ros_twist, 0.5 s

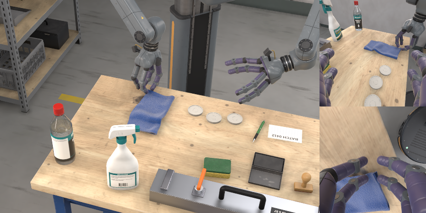R 209 -434 930, 6 -15 -99, -35 92 -16, 17, tips 22 -18 176, 22 18 176, -22 19 176, -22 -19 176. L 521 -219 1098, -35 -87 -36, -93 37 0, 151, tips 22 88 176, 22 -88 176, -22 -88 176, -22 88 176. Camera 1713 -1195 2252, -67 37 -65, 47 88 2

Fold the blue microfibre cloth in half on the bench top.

right_twist: {linear: {x: -0.005, y: -0.059, z: 0.058}, angular: {x: 0.08, y: -0.02, z: 0.10}}
right_gripper: {position: 0.040}
right_thumb: {thumb_x: 0.000, thumb_y: -0.025, thumb_z: -0.001}
right_index: {index_x: 0.000, index_y: 0.025, index_z: 0.000}
right_middle: {middle_x: 0.000, middle_y: 0.025, middle_z: 0.001}
right_ring: {ring_x: 0.000, ring_y: -0.024, ring_z: 0.000}
left_twist: {linear: {x: 0.000, y: 0.000, z: 0.000}, angular: {x: 0.00, y: 0.00, z: 0.00}}
left_gripper: {position: 0.151}
left_thumb: {thumb_x: 0.000, thumb_y: 0.000, thumb_z: 0.000}
left_index: {index_x: 0.000, index_y: 0.000, index_z: 0.000}
left_middle: {middle_x: 0.000, middle_y: 0.000, middle_z: 0.000}
left_ring: {ring_x: 0.000, ring_y: 0.000, ring_z: 0.000}
